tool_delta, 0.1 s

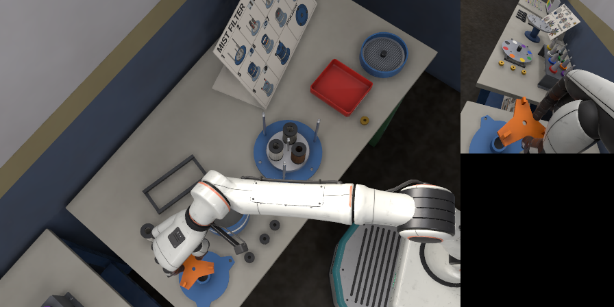R -219 1244 133, 1 100 -7, -84 -3 -54, 18, tips 23 39 176, 23 92 178, 9 64 89, -14 61 79, -31 59 72. Camera 2308, -9 95 31, 100 9 0

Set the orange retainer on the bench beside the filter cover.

R498504534499500500485t503531490i504468488m500500500r499500500l501499500
